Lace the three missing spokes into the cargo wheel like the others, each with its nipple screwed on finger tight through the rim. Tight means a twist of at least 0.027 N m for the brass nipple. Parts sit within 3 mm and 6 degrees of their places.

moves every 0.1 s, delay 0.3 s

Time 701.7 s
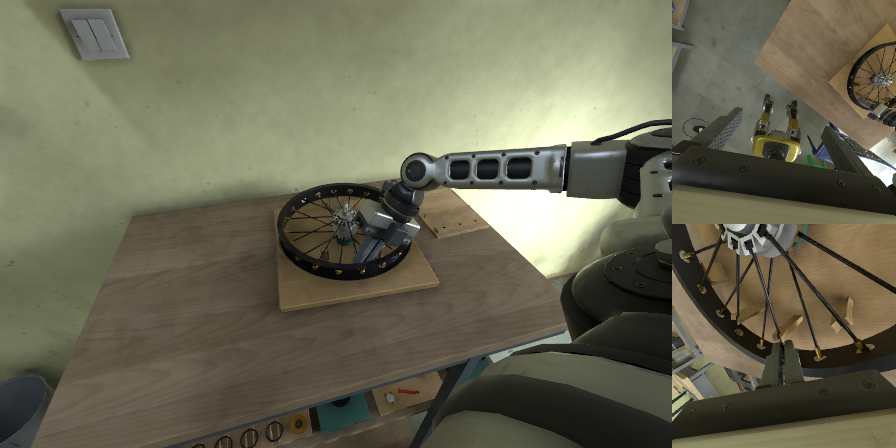C540 R513611352449585483581553523004e593540319 L435505290500600500578500562110e414483230 E461539

R502501500509507453500
R503501501510508448500e432520536
R503499502511508447500
R501496501510506455500e427510522
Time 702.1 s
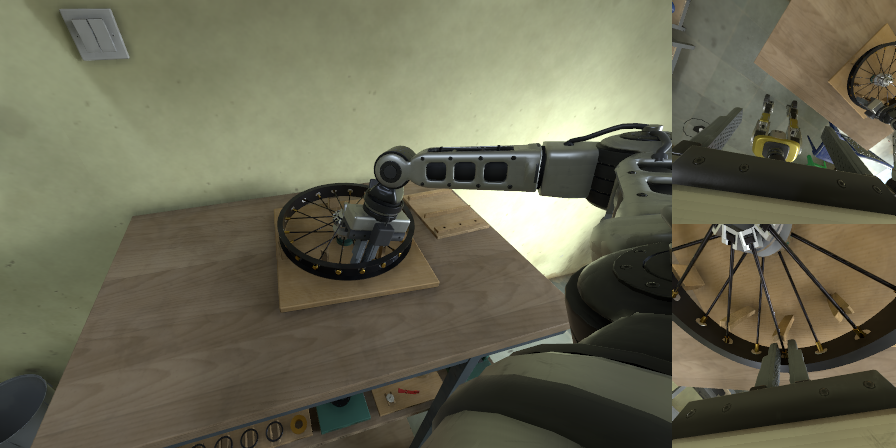C540 R513613352484598491596517521012e588543323 L435505290500600500578500562110e414482230 E461539

R500497500507504469488e447497512
R501498501502501494500e487484505
R498501500496497519500e529483497
R497503499491494539500e563488486
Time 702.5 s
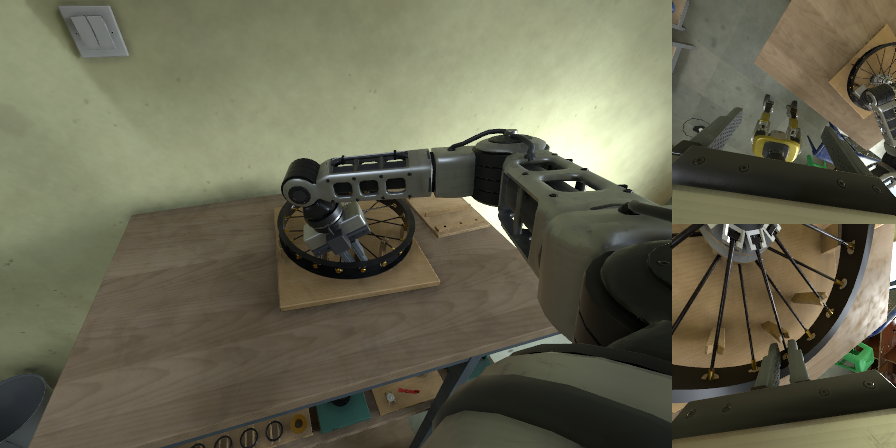C540 R514611352551586503585449509012e558549335 L435504290500600500578500562110e415482230 E461539

R496503498489492550500e580491472
R496502497489492553500
R496501497489492550500
R496500498492493543500
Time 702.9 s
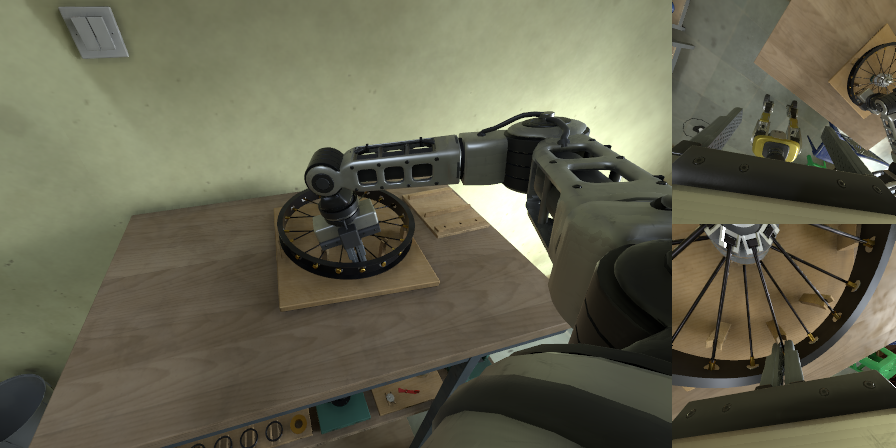C540 R514611353520598498597481516004e566543334 L435504290500600500578500562110e415482230 E461539

R498500499494495533514
R499500499498498512508
R500501500502502489500
R500501499505504470500
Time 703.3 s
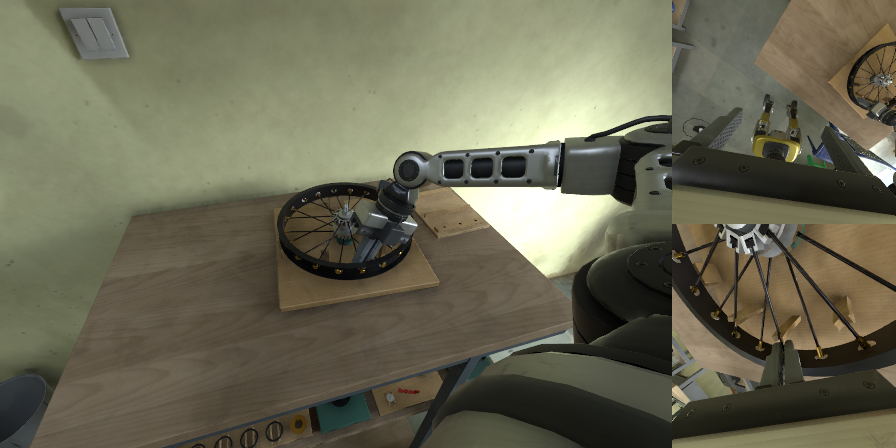C540 R513611352454587485584549524004e591540320 L435504290500600500578500562110e414482230 E461539

R501501500508506457500
R503502501510508450500e444512535
R503501501511509447500
R503498502511508449500
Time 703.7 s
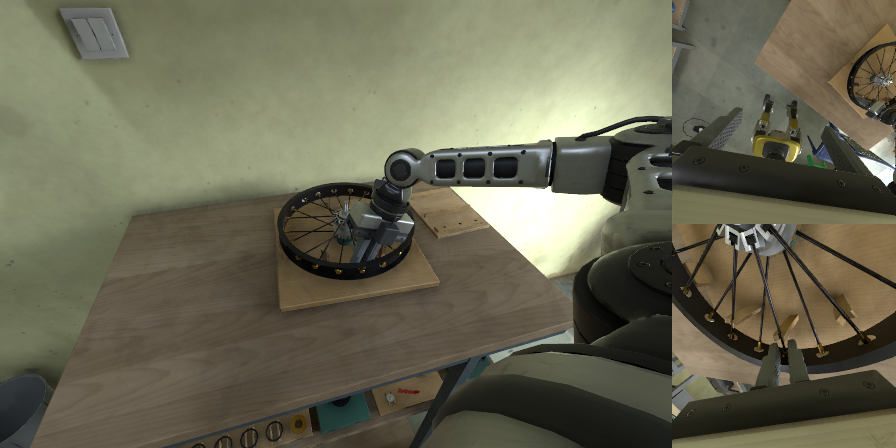C540 R513612352474596488593528523012e590541321 L435504290500600500578500562110e415482230 E461539

R502497501509505459500e432506517
R502498500505502478488e462497508
R501499500500499504500e506492500
R500501499494496527500
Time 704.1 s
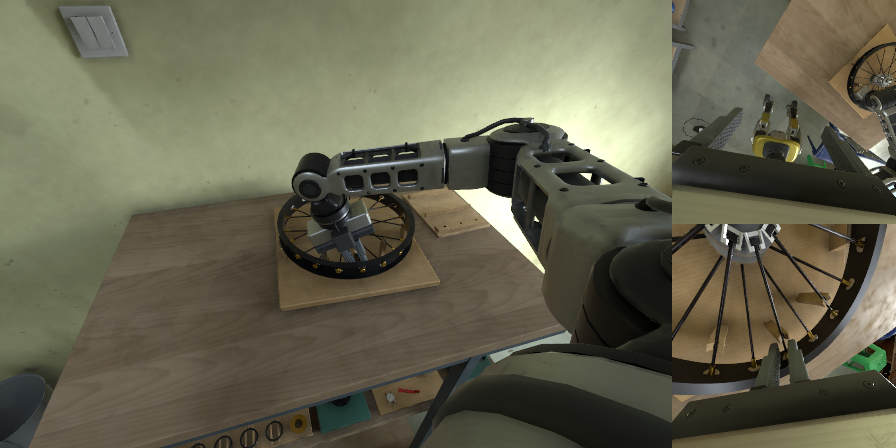C540 R514612352545589502589455510012e562546335 L435504290500600500578500562110e415482230 E461539

R498503499490493544500
R497503498489492551500
R497502498489492551500
R496501498490492548500
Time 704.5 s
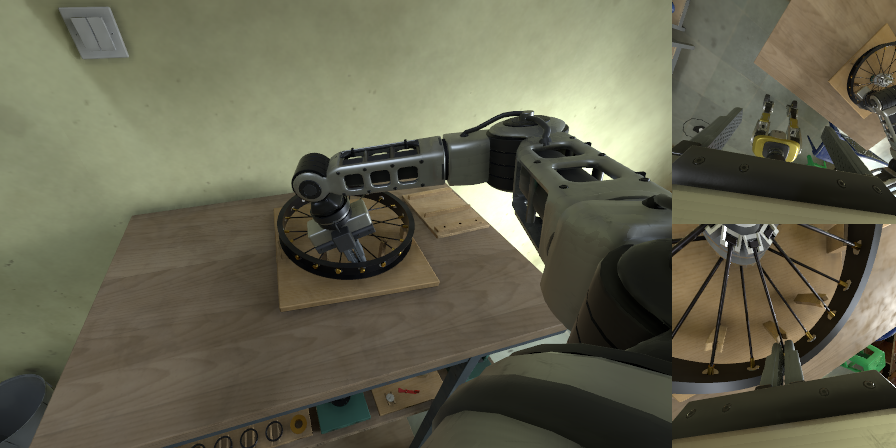C540 R514611353539592502591461512004e561544336 L435504290500600500578500562110e415482230 E461539

R497500498492494539500
R499500499495497526514
R500501499499500503508
R500503499503502481500
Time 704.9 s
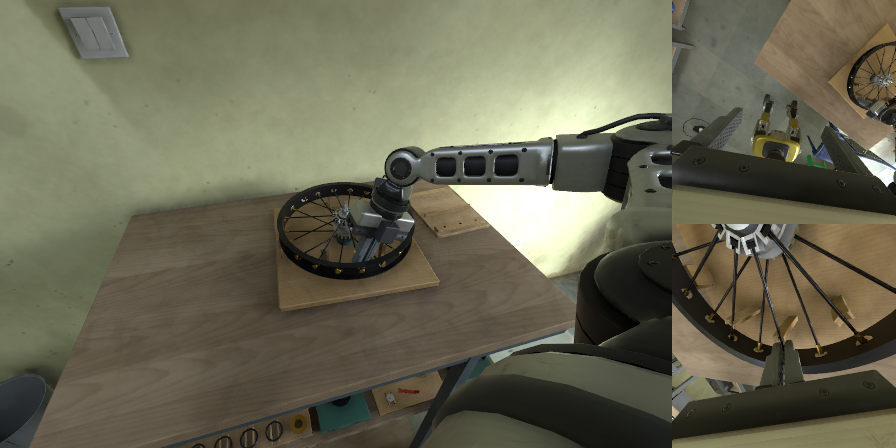C540 R513611352467593488591535523004e590540321 L435504290500600500578500562110e415482230 E461539

R500503499506504464500
R502502500509507454500e456507531
R503501501511508448500e435508537
R503500502512508446500e418510535
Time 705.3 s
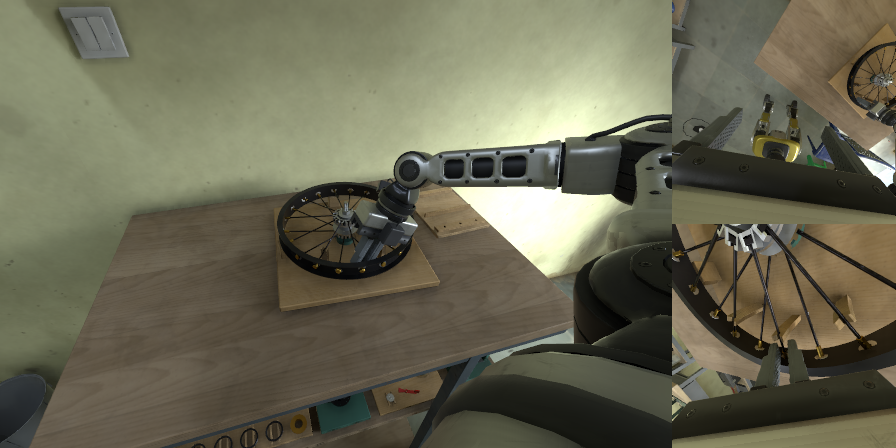C540 R513612352459590485587544523012e591540320 L435504290500600500578500562110e415482230 E461539

R501498502511507453500e423510524
R500497501508506464500e437506513
R501497501505503479500e463502505
R500498500e485499502
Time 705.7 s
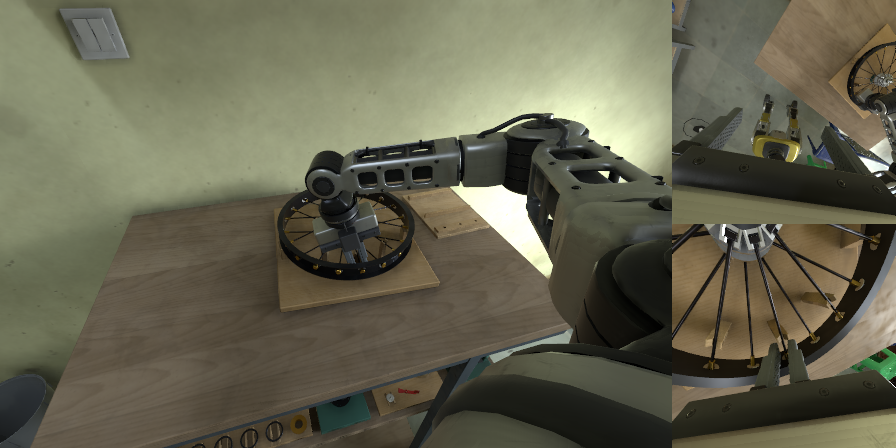C540 R514613352537593501592463513012e566544334 L435505290500600500578500562110e415482229 E461539

R501500499500500499500
hold
R499500500500500501488
R499501500498499509500
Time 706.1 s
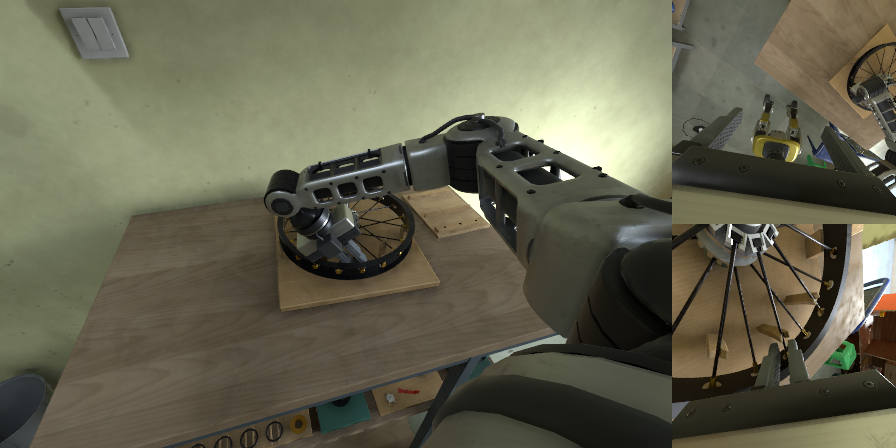C540 R514611353560580504580440506012e549544338 L435504290500600500578500562110e415482230 E461539

R498503500495497522500
R497504499492494536500
R496504498490492549500
R496503498489492553500
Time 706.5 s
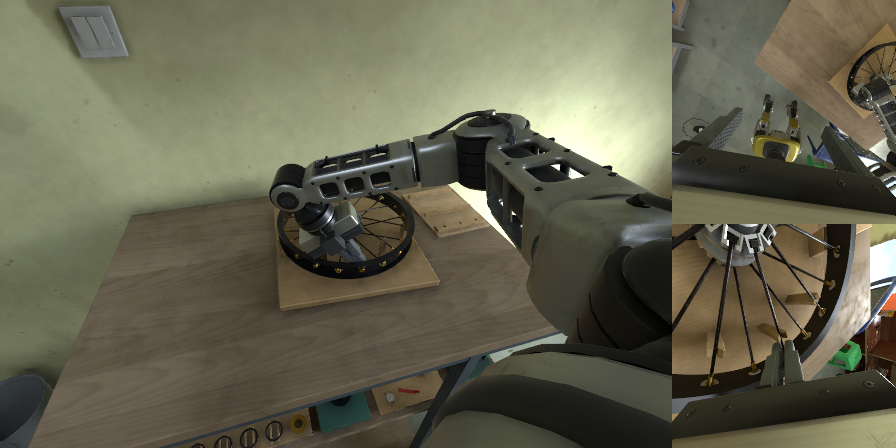C540 R514611353556583503583444507005e552544338 L435504290500600500578500562110e415482230 E461539

R496502497489492551500
R496501498491493544500
R497501499493495535500
R498502499497497517514
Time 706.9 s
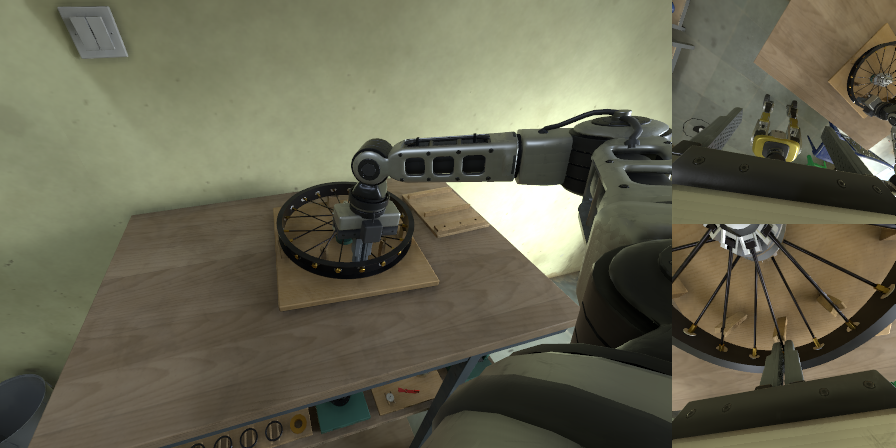C540 R513611352485598492596517521004e581541327 L435504290500600500578500562110e415482230 E461539

R499503499502501493508
R500504499505503473500
R501501500508505460500e466504526
R503501502510507452500e447505535
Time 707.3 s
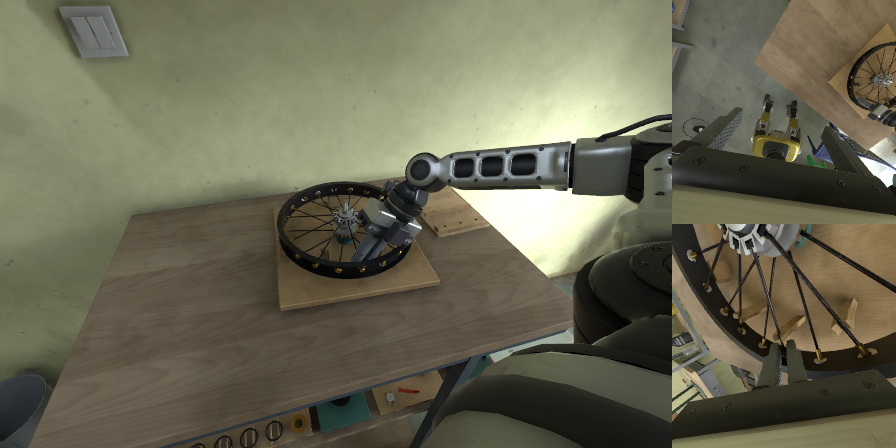C540 R513610352448584483580555523010e593539318 L435504290500600500578500562110e415482230 E461539

R503500503511509447500
R503498503512509447500
R502496501510506457500
R501497499506504474488e452502509
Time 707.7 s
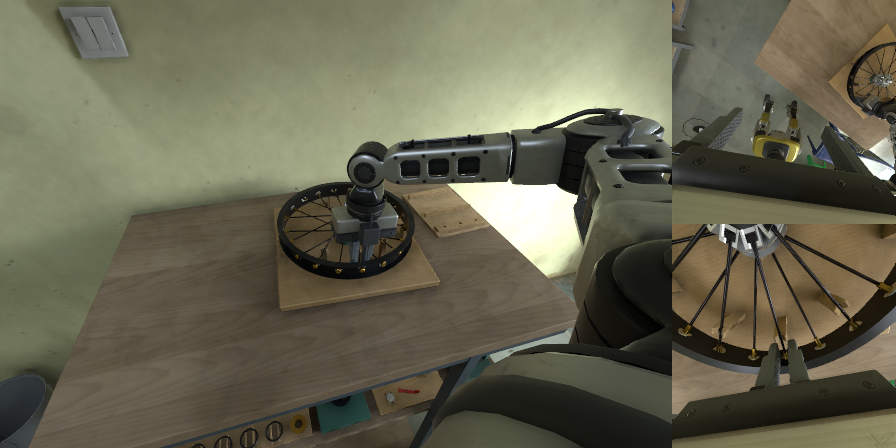C540 R513612352497600493598504520012e580541328 L435504290500600500578500562110e415482230 E461539

R500499499500500499500e496495501
R499501500495496522500e536492494
R498503499491494541500e569492482
R497502498489492551500
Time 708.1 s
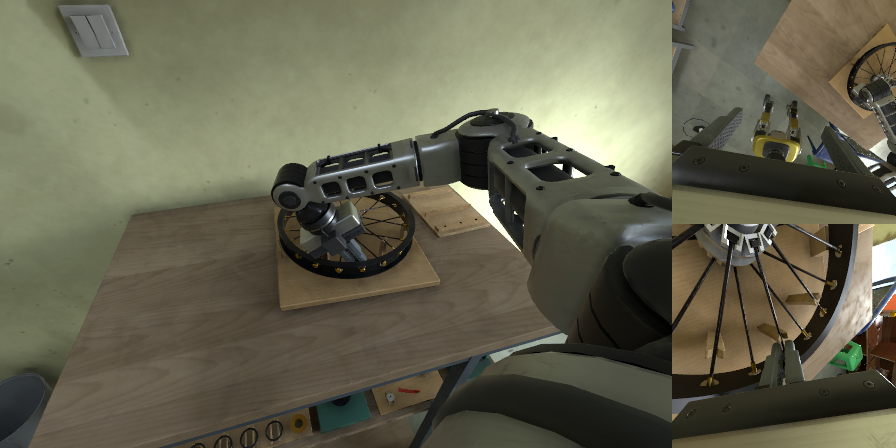C540 R515611353555584503583445507005e553543337 L435503290500600500578500562110e415482230 E461539

R496502497489492552500
R496501497490492549500
R497500498492494541500
R498500499494496530515
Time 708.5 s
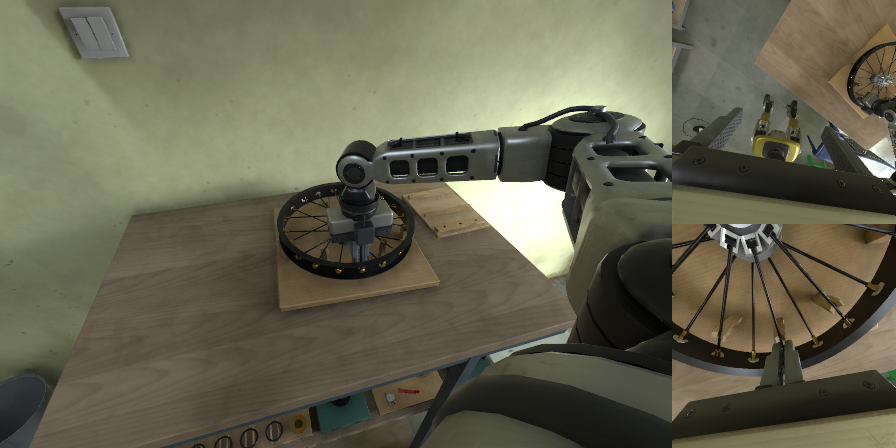C540 R513611352496600494598505520004e577541330 L435504290500600500578500562110e415482230 E461539

R499501499499499508508
R500501500503502485500
R500501499506504466500
R502502500508506456500e459505530
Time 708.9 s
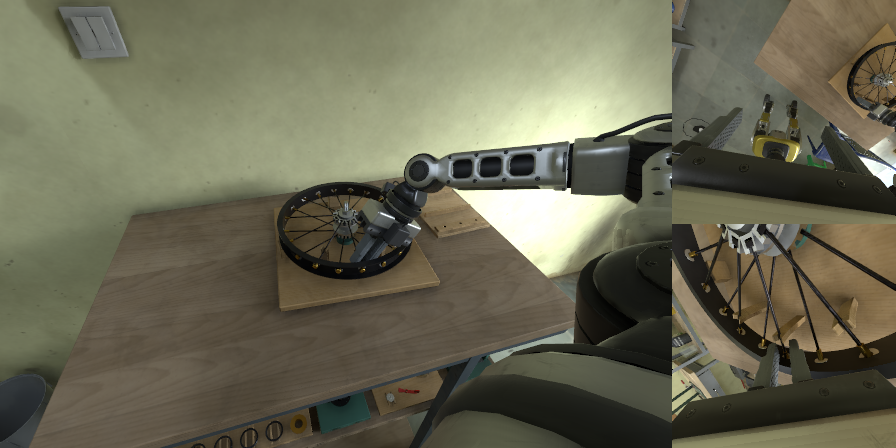C540 R513611352447583483580555523019e593539318 L435504290500600500578500562110e415482230 E461539

R503502501510508450500e438505537
R504501502512509445500
R503498502511508451500
R501497501508505462488
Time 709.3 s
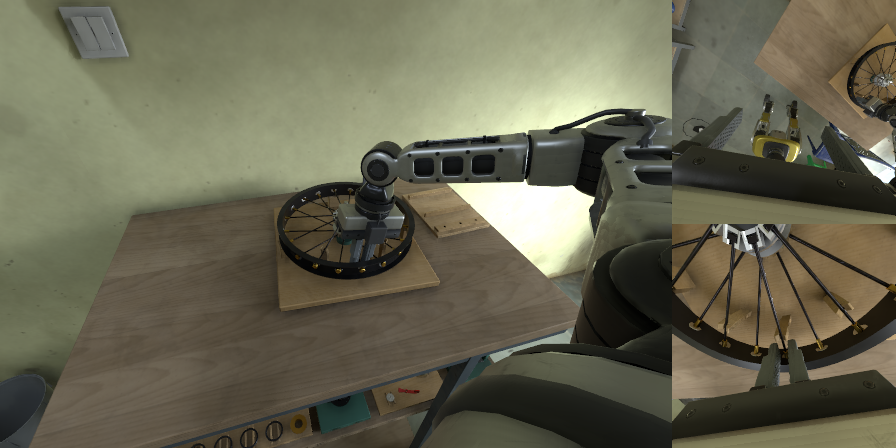C540 R513612352495600493598507520012e584540326 L435504290500600500578500562110e415482230 E461539

R501498500503502483500e470499505
R499501499498498509500e512492499
R498503499494495531500
R497503498490493546500
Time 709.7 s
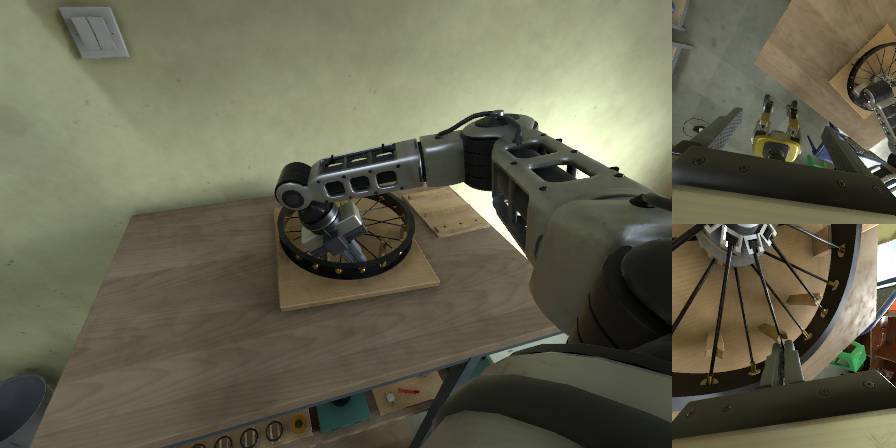C540 R515611353552585503585448508004e554544337 L435504290500600500578500562110e415482230 E461539

R496502498489492553500
R496501497489492552500
R496500497490492546500
R497500498493494537500
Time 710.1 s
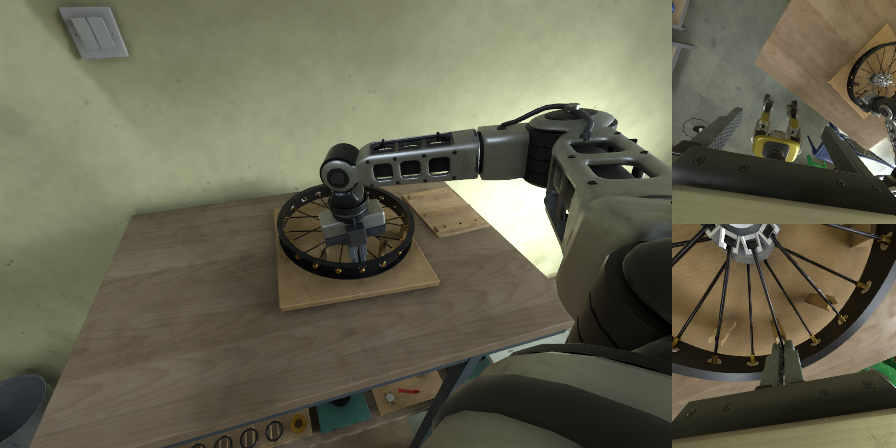C540 R514612353518598498597483516004e571541333 L435504290500600500578500562110e415482230 E461539

R498500499496497522514
R500501499500500498508
R501502499504503476500
R501502500507505462500
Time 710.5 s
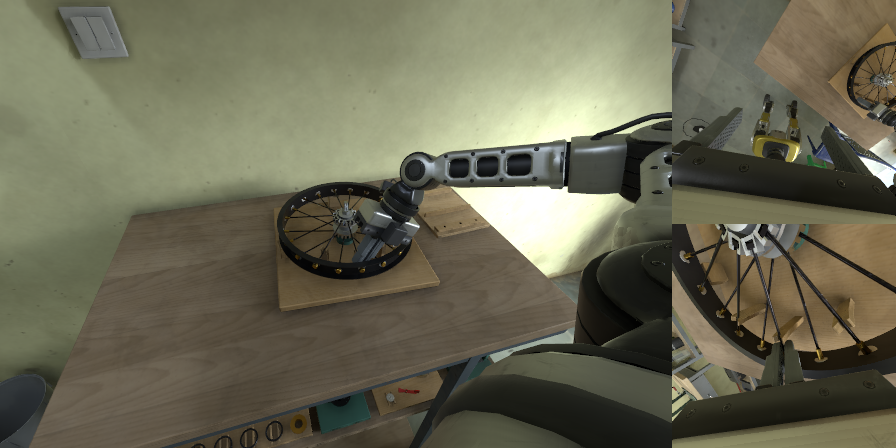C540 R512611352449585484581553523004e592539319 L435504290500600500578500562110e415482230 E461539

R502502501509507453500e452504533
R503501502511508448500e431503538
R503498502512508446500e417505534
R502497502510507455500
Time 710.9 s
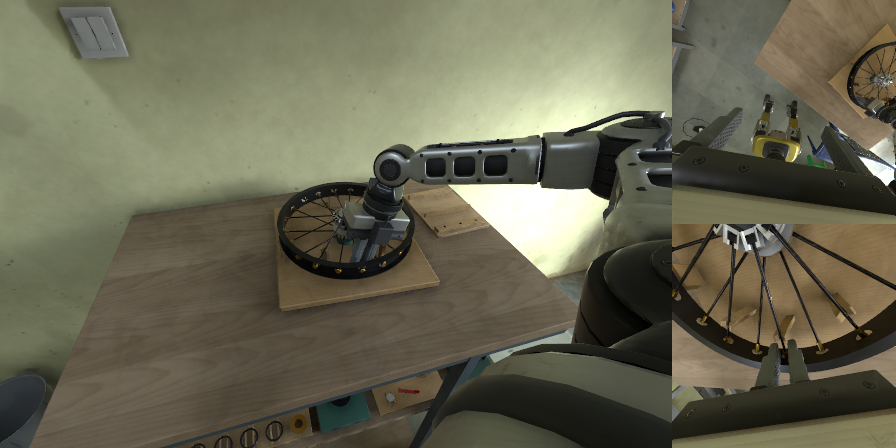C540 R513612352484598491596518521012e587540323 L435504290500600500578500562110e415482230 E461539

R501497501507505469488e445503510
R501499500502501493500e487497502
R500501500497497517500e531494495
R498504499492494538500e565494485
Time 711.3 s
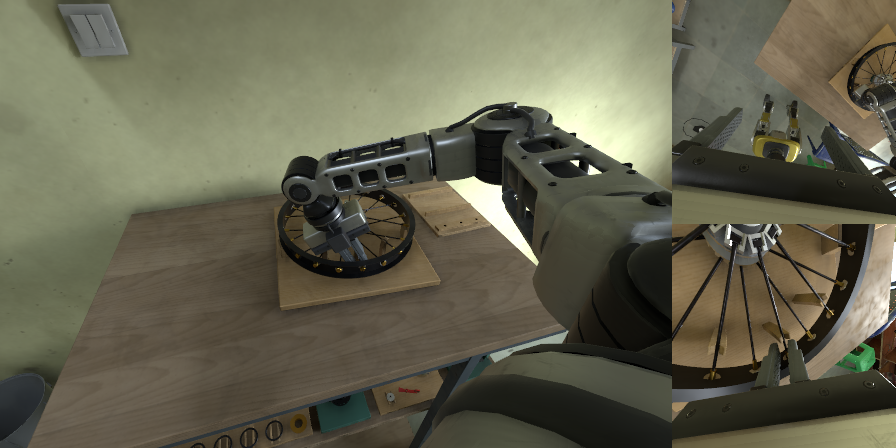C540 R514611353550586502586450508012e557542337 L435503290500600500578500562110e416482230 E461539

R497504499489492550500
R496503498488491553500
R496502497489491551500
R496501498492493543500
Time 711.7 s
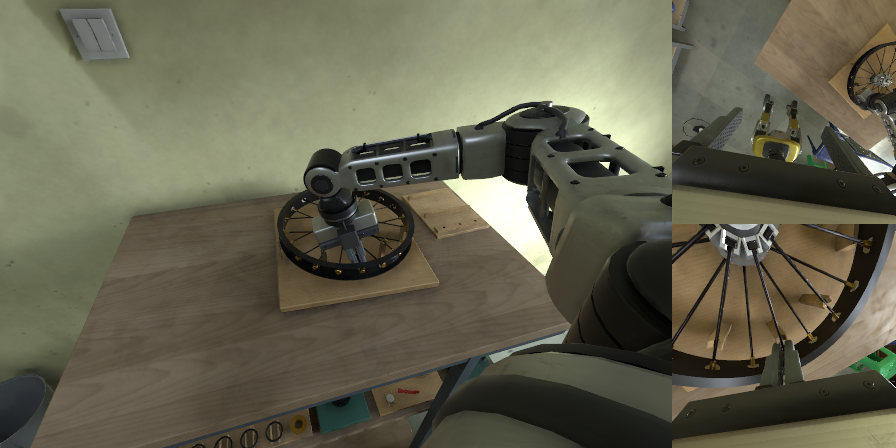C540 R514612353520598499597480515004e565540335 L435505290500600500578500562110e414482230 E461539

R497501498494495534500
R498501499496497521500
hold
hold
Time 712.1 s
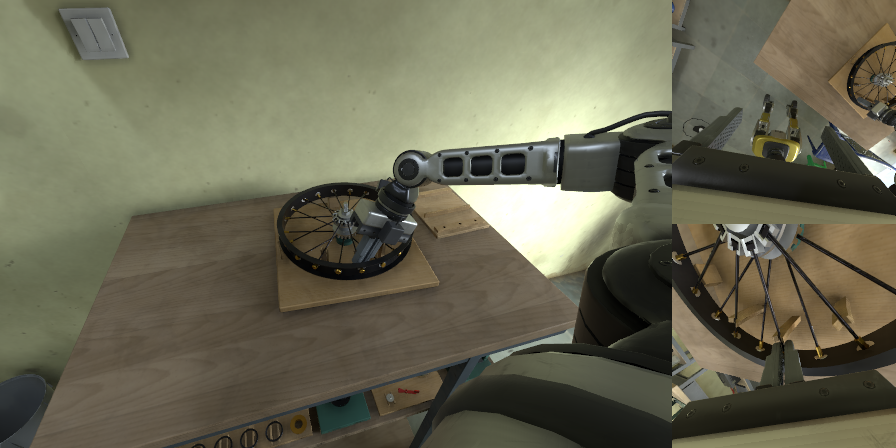C540 R513611352459590486587543523004e591539320 L435504290500600500578500562110e414482230 E461539

hold
R500502498502501489514
R500502498505503476508
R500503498507505464500
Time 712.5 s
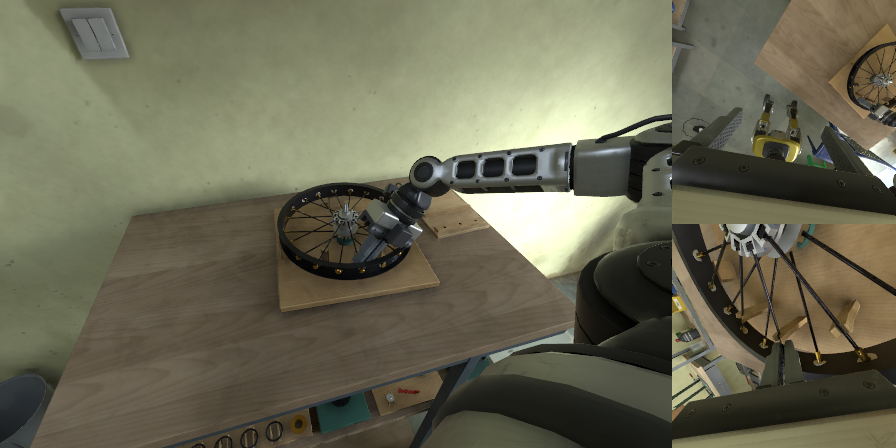C540 R513611353444581482577559524004e593539318 L435504290500600500578500562110e415482230 E461539

R502501500509507456500e459503530
R503501501510508449500e438503537
R503499502511508446500e417505537
R502497502510507452500
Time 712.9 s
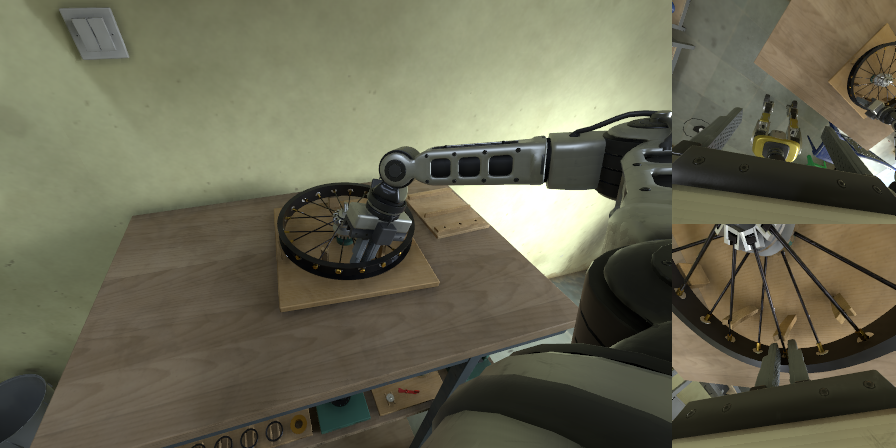C540 R513612352479597490595523522012e588539323 L435504290500600500578500562110e415482230 E461539

R502497501508505464488
R502499500503502486500
R499501499498498511500
R499503499493495533500
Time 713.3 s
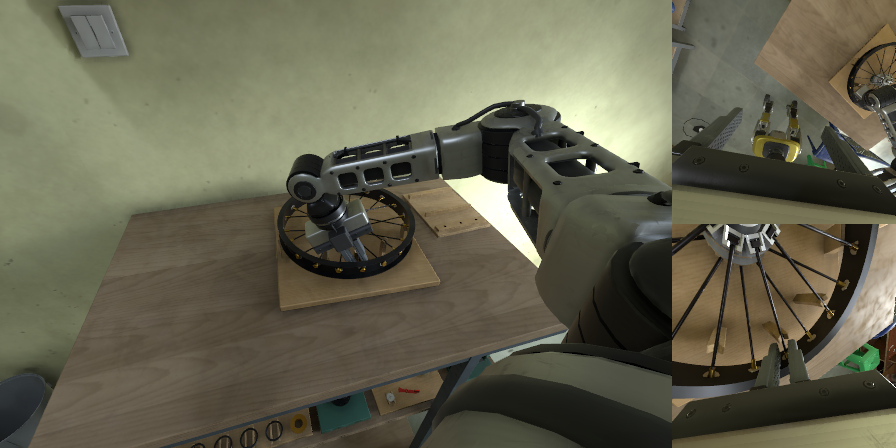C540 R514611353548588502587452509010e559541337 L435504290500600500578500562110e415482230 E461539

R498503498490492548500
R497503497489492552500
R497502496489492551500
R496501497490492546500
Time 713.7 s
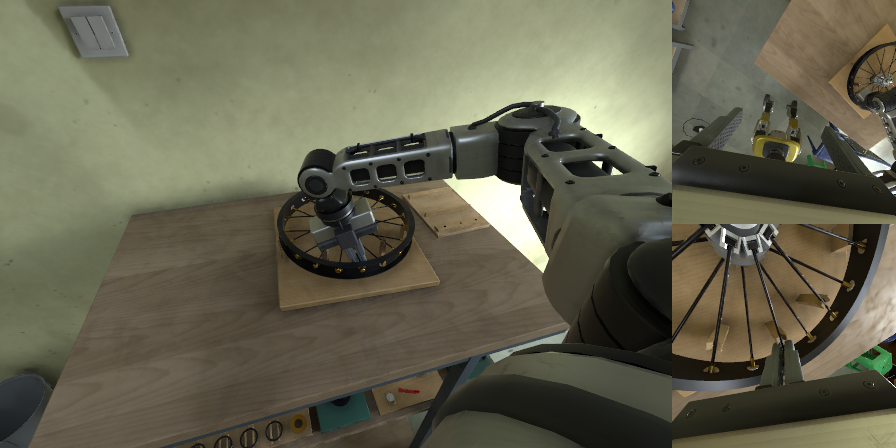C540 R514611353534594501593466512004e563541335 L435504290500600500578500562110e415482230 E461539

R497501497493494536500
R498501498496497519514
R499502498500500495508
R500503497504503475500
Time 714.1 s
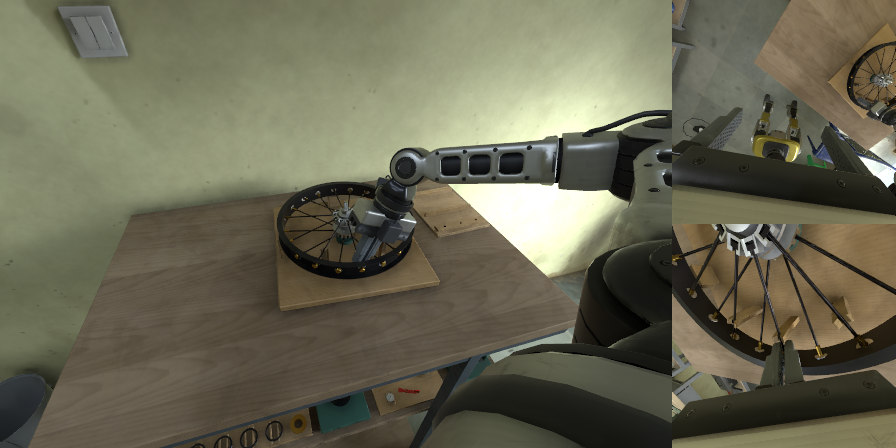C540 R513611352456589485586546523004e591539320 L435504290500600500578500562110e415482230 E461539

R501502500508505461500e468501525
R502502501509507452500e448502535
R503501502511508447500e429504538
R503499502512508447500e418507532
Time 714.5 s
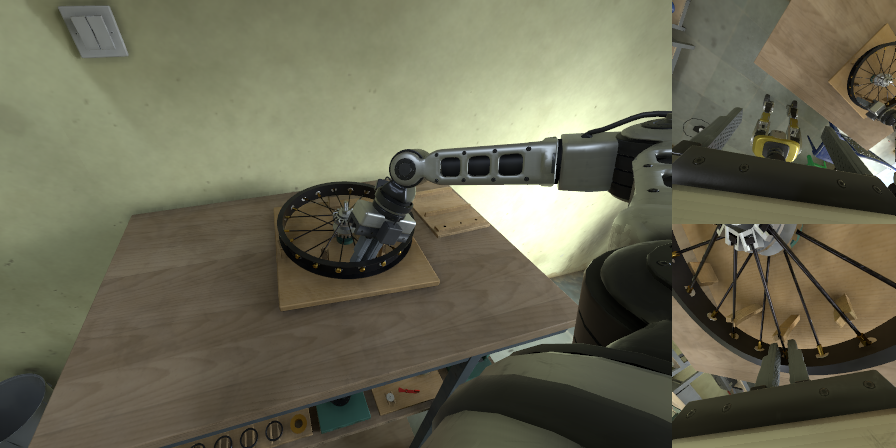C540 R513611352469594488592533523012e591539321 L435504290500600500578500562110e415482230 E461539

R501497501510507456500e426507520
R501498500506504471488e449506509
R501499500501500496500
R500501500496497520500
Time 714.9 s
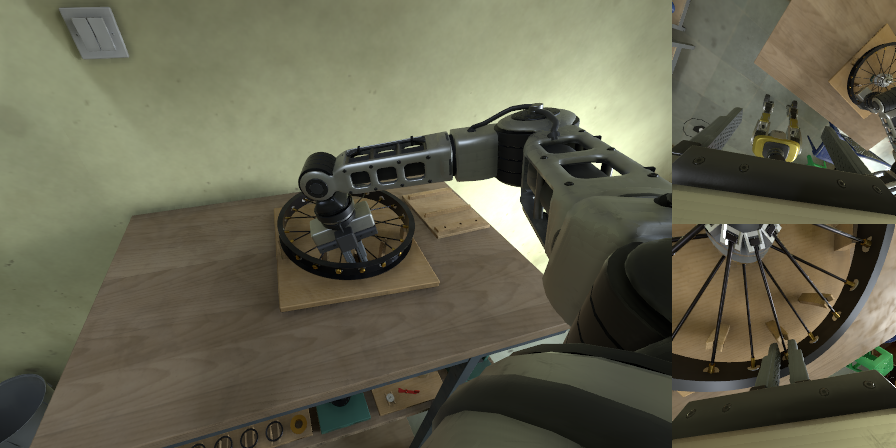C540 R514612352541591502591459511012e563541335 L435504290500600500578500562110e415482229 E461539

R497503500491494540500
R496503499489492551500
R495502498489491553500
R495501498490492550500
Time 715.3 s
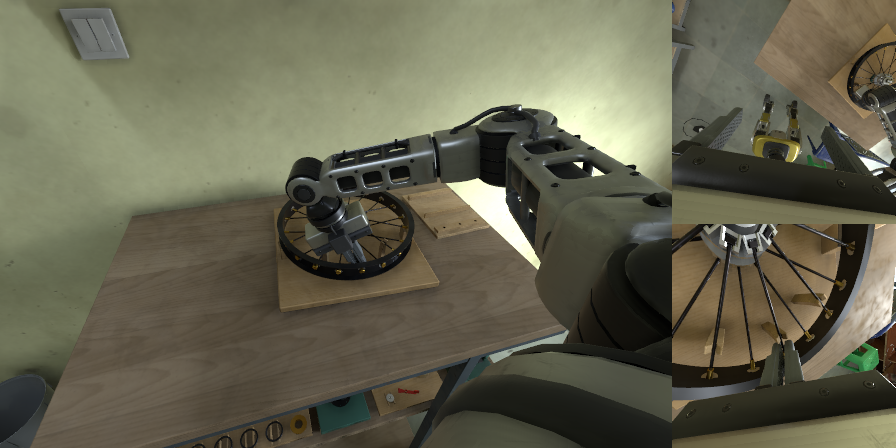C540 R514612353537593501592463512004e558542337 L435505290500600500578500562110e414482230 E461539

R495500498492493542500
R497500499494495532514
R498501499498498510508
R500501500503502486500
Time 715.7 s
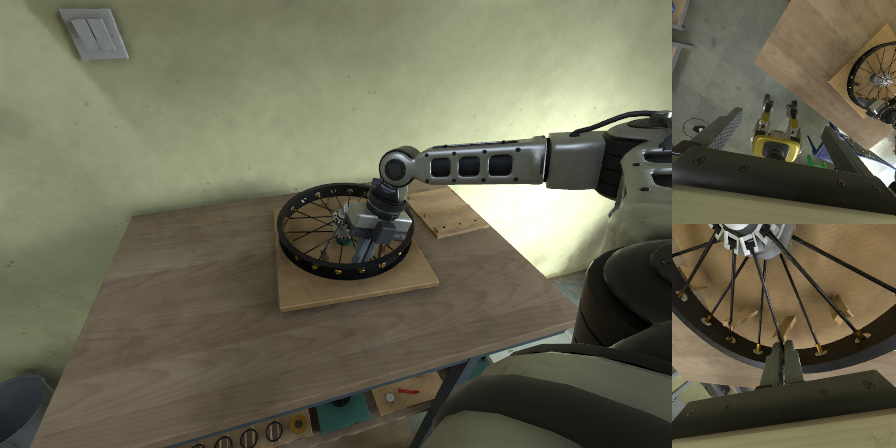C540 R513612352464592487589539522004e588540323 L435504290500600500578500562110e414482230 E461539

R501501500506504468500
R503501501509506457500e462504528
R503501502510508450500e441504536
R504500503512509446500e422505537
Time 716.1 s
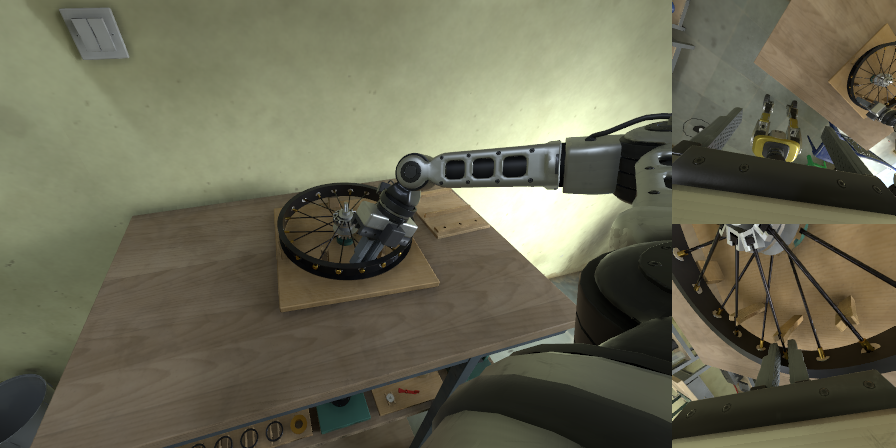C540 R512612352461591486588541523012e592539320 L435504290500600500578500562110e414482230 E461539

R503498502511508450500
R502497501509506461500
R501498499504502481488e466500506
R501501499498498506500e509494499
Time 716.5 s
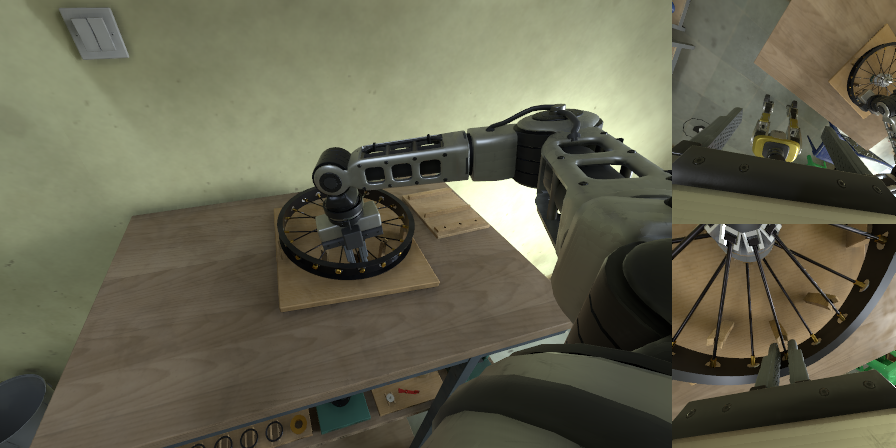C540 R514612353532595500594468513012e568541334 L435504290500600500578500562110e415482230 E461539

R500502500494496529500e549492491
R498503499490493545500e576494478
R497503498489491552500e580496467
R496503497489492552500
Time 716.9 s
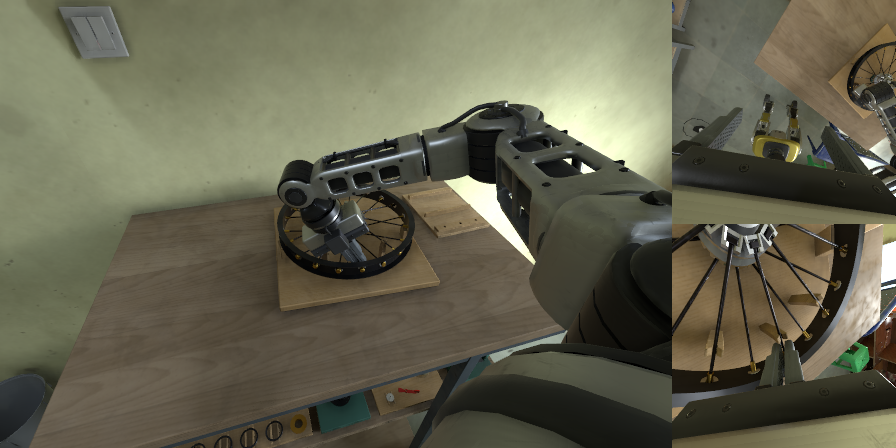C540 R514611353550587503586450509005e555541337 L435504290500600500578500562110e415482230 E461539

R496501497490493548500
R497501497492494538500
R498501498496496524514
R499502498500500501508
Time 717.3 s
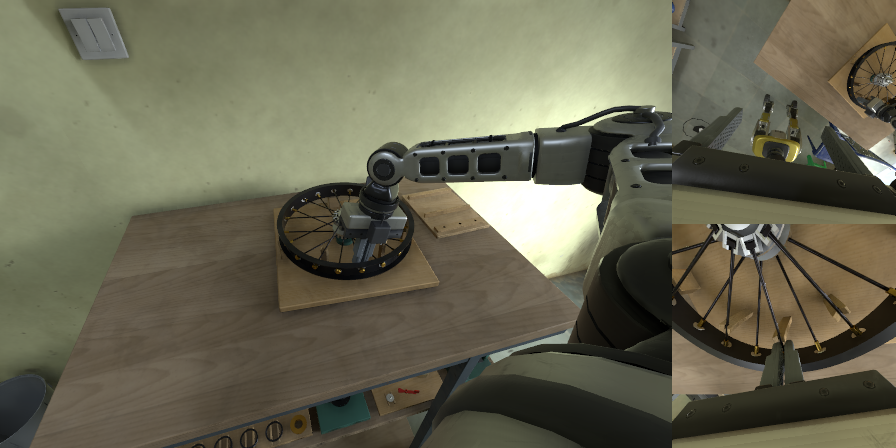C540 R513612353472595489593529522004e585539325 L435504290500600500578500562110e414482230 E461539

R500503498504502478500
R500502499507505462500
R502501501509507454500
R503501501510508448500e432503538
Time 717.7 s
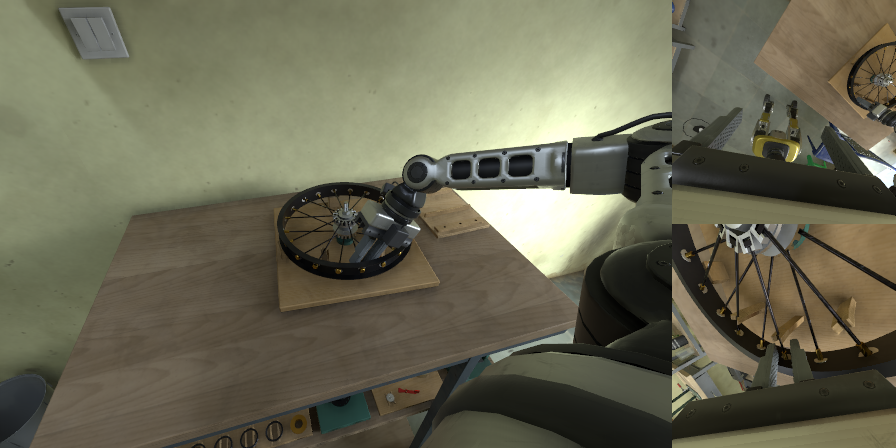C540 R512612352450585484582552523019e593538319 L435504290500600500578500562110e415482230 E461539

R503499502511508446500e416503535
R502497502511507454500e423505523
R502497499508505466500
R502498499504503481500
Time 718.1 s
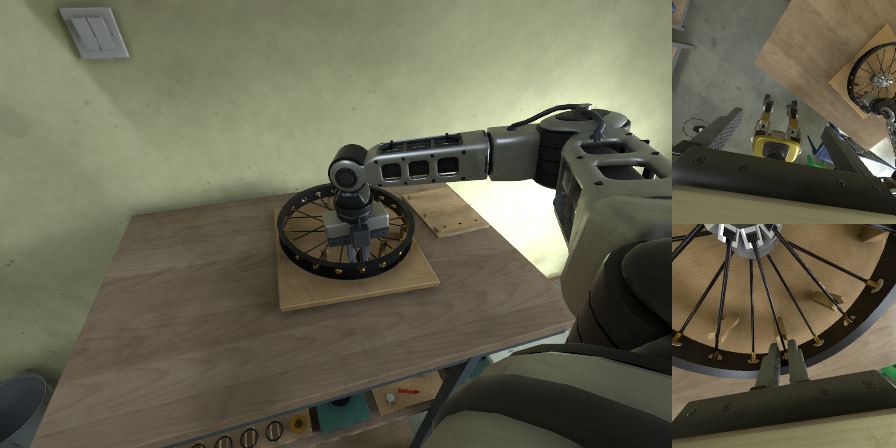C540 R513613352521598498597480516012e574540331 L435504290500600500578500562110e415482230 E461539

R501499499501501493500
hold
hold
R499501500497498512488
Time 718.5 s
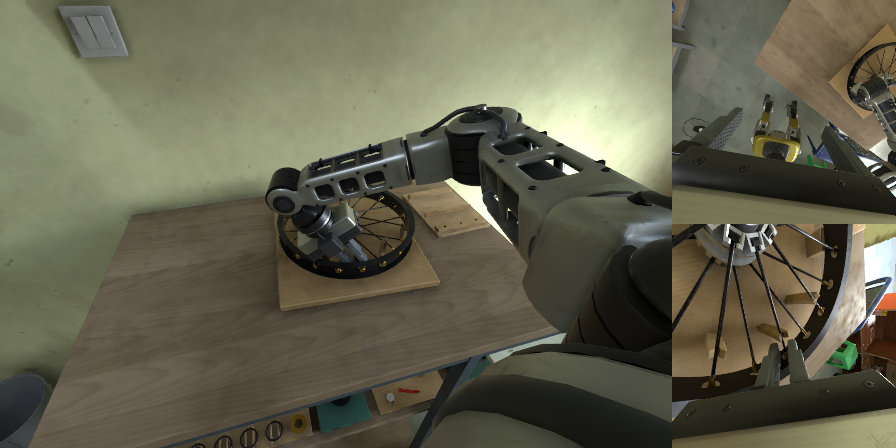C540 R514611352559581503581441506012e549542338 L435504290500600500578500562110e415482230 E461539

R499502500495496525500
R499502499492494539500
R497503498489492550500
R497502497489492552500
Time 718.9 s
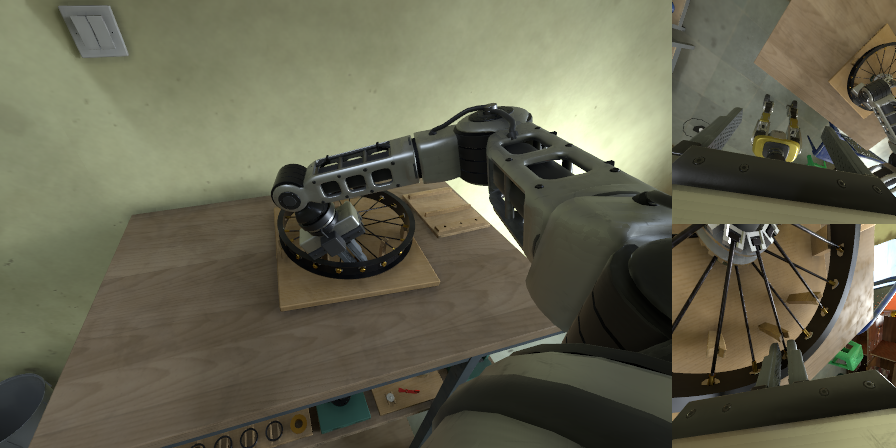C540 R514611352554584502584446508011e552542338 L435504290500600500578500562110e415482230 E461539

R497501497490492549500
R497501497492493542500
R498501498494495533514
R499501499497498514508
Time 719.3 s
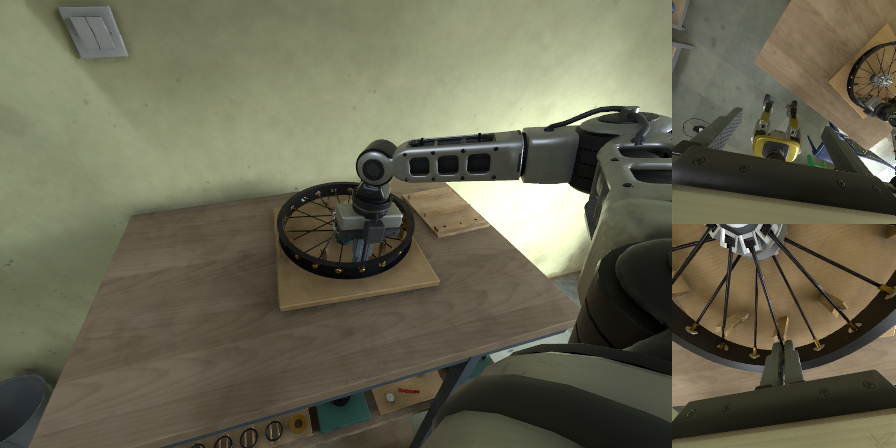C540 R513611352482598491596520521004e582540326 L435504290500600500578500562110e415482230 E461539

R500501499501501491500
R500502498505504472500e482500516
R501502499508506460500e465501527
R502502500509507453500
